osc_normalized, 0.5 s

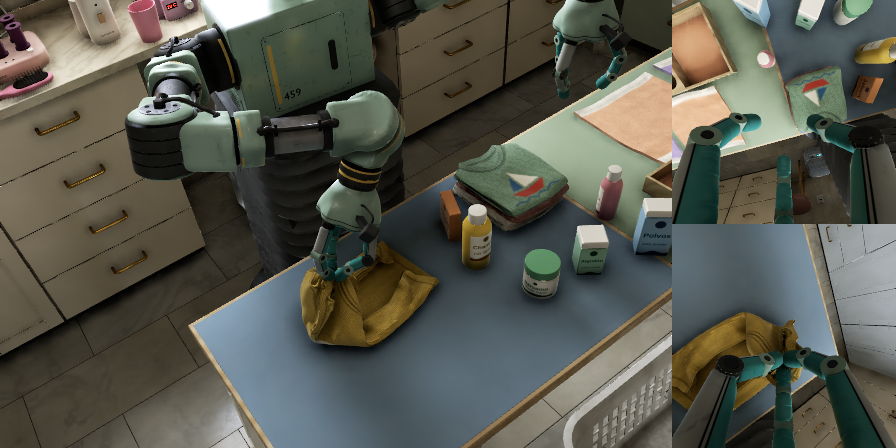R 507 -155 956, 15 -45 -88, -68 -69 24, 1, tips 0 -9 143, 7 3 143, -8 4 143. L 439 342 1069, 0 0 -100, 34 -94 0, 60, tips 0 38 147, 33 -19 147, -33 -19 147. Base. Camera 1143 -354 1704, -68 23 -70, 43 89 -12

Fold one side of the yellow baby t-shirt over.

[-0.013, 0.045, 0.003, -0.030, -0.008, 0.000, 0.88, 0.000, 0.000, 0.000, 0.000, 0.000, 0.000, 0.000, 0.000, 0.000, 0.000, 0.000, 0.000, 0.000, 0.000, 0.000, 0.16, 0.000, 0.000, 0.000, 0.000, 0.000, 0.000, 0.000, 0.000, 0.000, 0.000, 0.000, 0.000]
